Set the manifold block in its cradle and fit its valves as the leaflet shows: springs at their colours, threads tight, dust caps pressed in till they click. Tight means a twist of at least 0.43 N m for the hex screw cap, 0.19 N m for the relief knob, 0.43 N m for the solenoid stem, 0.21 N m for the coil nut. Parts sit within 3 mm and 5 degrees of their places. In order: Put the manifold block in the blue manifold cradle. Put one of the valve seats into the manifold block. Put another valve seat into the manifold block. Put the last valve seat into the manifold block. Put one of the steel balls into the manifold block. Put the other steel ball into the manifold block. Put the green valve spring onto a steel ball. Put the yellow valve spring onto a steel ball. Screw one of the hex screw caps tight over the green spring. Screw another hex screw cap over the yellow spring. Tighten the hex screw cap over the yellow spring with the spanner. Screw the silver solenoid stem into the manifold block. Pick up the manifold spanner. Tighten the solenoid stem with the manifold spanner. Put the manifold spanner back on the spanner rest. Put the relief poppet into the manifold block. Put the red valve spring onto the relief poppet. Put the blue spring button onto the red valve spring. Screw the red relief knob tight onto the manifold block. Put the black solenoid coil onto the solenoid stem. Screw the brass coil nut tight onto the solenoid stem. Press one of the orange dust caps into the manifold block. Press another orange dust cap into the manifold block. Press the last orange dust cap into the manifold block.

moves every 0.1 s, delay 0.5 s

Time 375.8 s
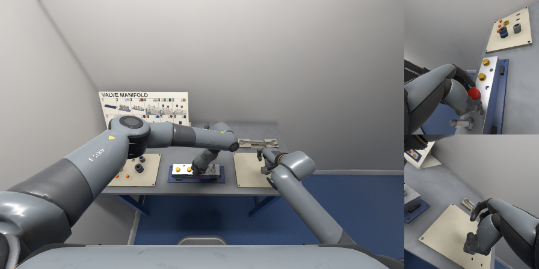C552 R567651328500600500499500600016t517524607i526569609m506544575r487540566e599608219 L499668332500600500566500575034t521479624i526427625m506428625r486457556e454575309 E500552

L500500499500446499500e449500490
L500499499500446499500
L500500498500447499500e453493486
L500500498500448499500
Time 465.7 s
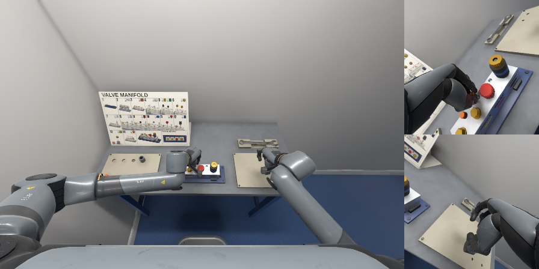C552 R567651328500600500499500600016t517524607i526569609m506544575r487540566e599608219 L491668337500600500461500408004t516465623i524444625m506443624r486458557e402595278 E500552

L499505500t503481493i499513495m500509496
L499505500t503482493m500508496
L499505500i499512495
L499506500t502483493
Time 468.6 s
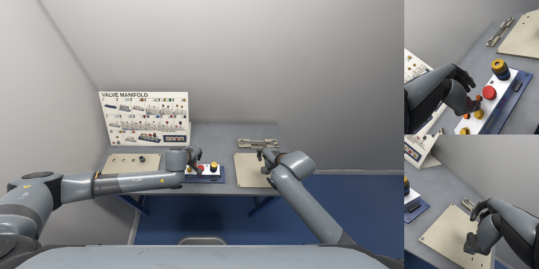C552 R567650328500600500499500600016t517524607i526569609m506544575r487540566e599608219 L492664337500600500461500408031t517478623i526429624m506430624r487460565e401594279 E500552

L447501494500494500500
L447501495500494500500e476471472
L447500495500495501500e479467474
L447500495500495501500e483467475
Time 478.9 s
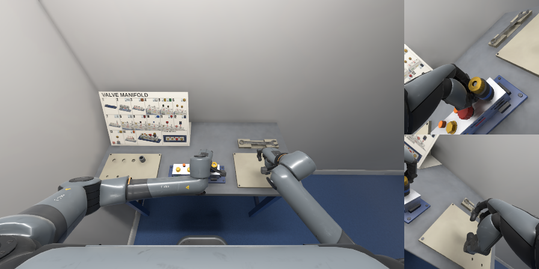C552 R567651328500600500499500600016t517524607i526569609m506544575r487540566e599608219 L507671336500600500483500401004t517462623i524442624m506442624r486457557e419605281 E500552

hold
hold
L500504501t502486495i499507497m500506497
L500502501t500499500i500501500m500501500
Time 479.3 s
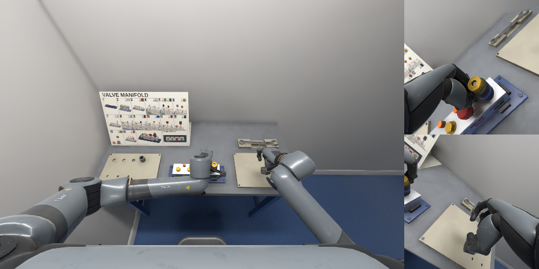C551 R567650328500600500499500600016t517524607i526569609m506544575r487540566e599608220 L507671337500600501483501401004t517463623i524442624m506442624r486457557e419605281 E500552

L500501501t500501500i500499500m500499500
Lt500501500i500498500m500498500e499498502
Lt500501499i500497500m500497500
Lt500501499i500497500m500497500
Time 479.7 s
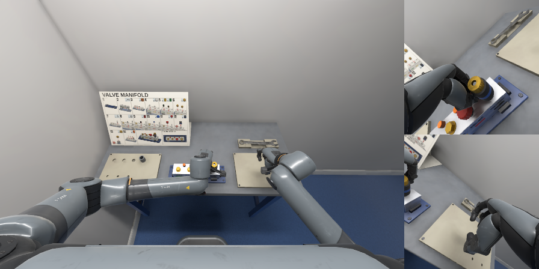C551 R567650328500600500499500600016t517524607i526569609m506544575r487540566e599608220 L507671337500600501483501401004t517463623i524443624m506442623r486457557e419605281 E500552

L500498500t500509500i501491501m500490501r500501504
L500493500t500511501r500501505
L500486500r500501505
L500479500t500503500i500498500r500501505
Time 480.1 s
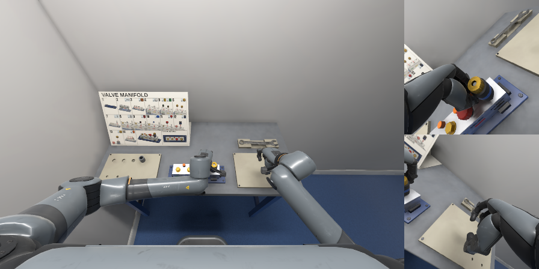C552 R567651328500600500499500600016t517524607i526569609m506544575r487540566e599608219 L507671336500600500483500401009t517467624i525441624m506441623r486457557e419605281 E500552

L500469500i500499500r500501504e494491507
L498463499t500499500r500501503e492489508
L486465498500499500500r500501502e484489502
L473474497500498500500e474488494
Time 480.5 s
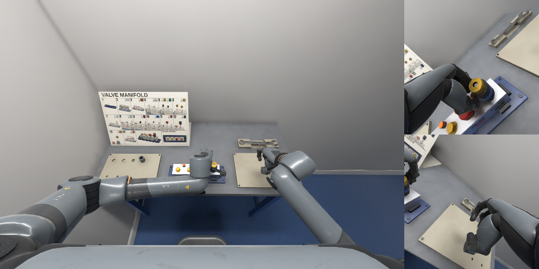C552 R567651328500600500499500600016t517524607i526569609m506544575r487540566e599608219 L507669336500600500483500401026t517475624i525432625m506431624r487458561e418605281 E500552

L459486496500497500500e466487486
L451495495500497500500e461485479
L447500494499497500500e460482475
L447501494499497500500e462478473
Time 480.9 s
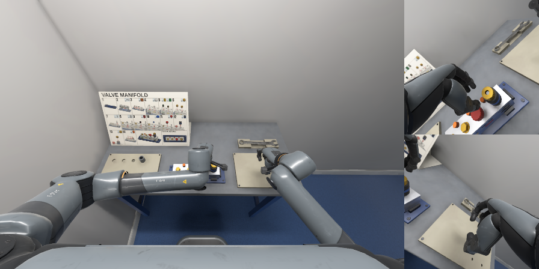C552 R567651328500600500499500600016t517524607i526569609m506544575r487540566e599608219 L506656336500600500483500401029t517476624i525431625m506430624r487459566e416601283 E500552

L448500494500497501500e465476472
L448500494500497501500e467473472
L448500495500497500500e470469473
L447501495500496500500e473466473
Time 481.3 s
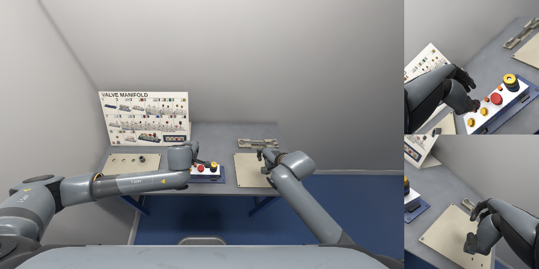C552 R567650328500600500499500600016t517524607i526569609m506544575r487540566e599608219 L488650334501600501487501401028t517476624i525431625m506430624r487460567e402596278 E500552

L447501494500496500500
L448500494500497500500
L451500495500497500500
L455500495500497500500
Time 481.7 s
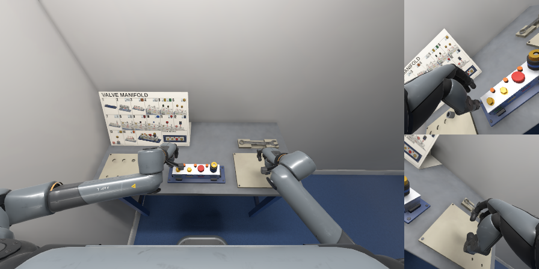C552 R567651328500600500499500600016t517524607i526569609m506544575r487540566e599608219 L465650332500600500492500400028t517476624i525431625m506430624r487460567e386585266 E500552

L463500496
L474500498500498501500
L486500499
hold
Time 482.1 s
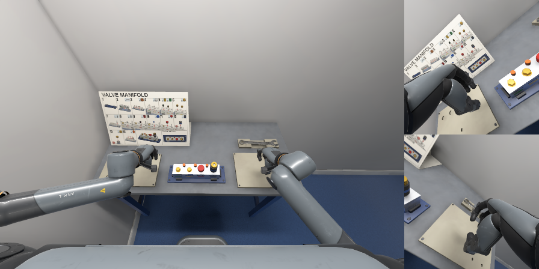C552 R567650328500600500499500600016t517524607i526569609m506544575r487540566e599608219 L442650329500600500497500400028t517476624i525431625m506430624r487460567e376570254 E500552

hold
hold
hold
hold
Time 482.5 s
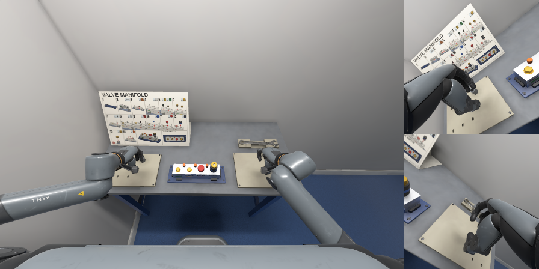C552 R567650328500600500499500600016t517524607i526569609m506544575r487540566e599608219 L428650328500600500500500400028t517476624i525431625m506430624r487460567e373558247 E500552

hold
hold
hold
hold
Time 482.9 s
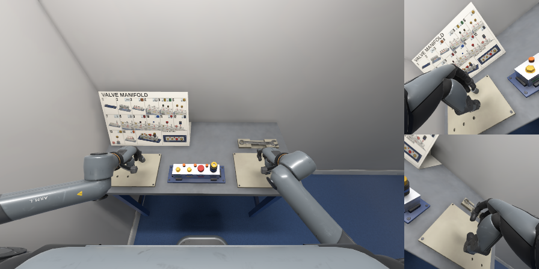C552 R567650328500600500499500600016t517524607i526569609m506544575r487540566e599608219 L427650328500600500500500400028t517476624i526431625m506430624r487460567e372557247 E500552

hold
hold
hold
hold
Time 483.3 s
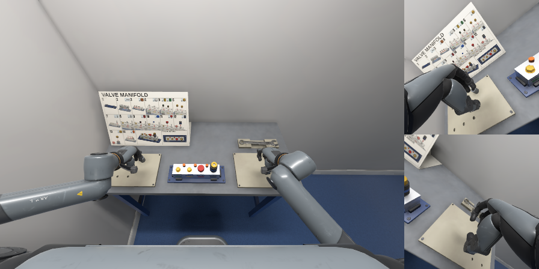C552 R567650328500600500499500600016t517524607i526569609m506544575r487540566e599608219 L427650328500600500500500400028t517476624i526431625m506430624r487460567e373557247 E500552

hold
hold
hold
hold
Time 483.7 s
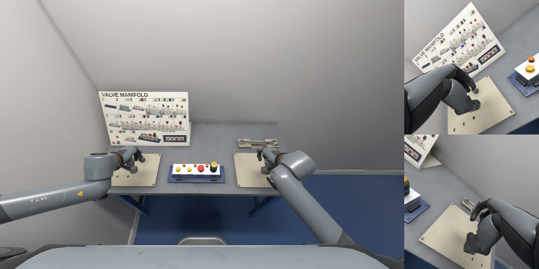C552 R567650328500600500499500600016t517524607i526569609m506544575r487540566e599608219 L427650328500600500500500400028t517476624i526431625m506430624r487460567e373557247 E500552

done
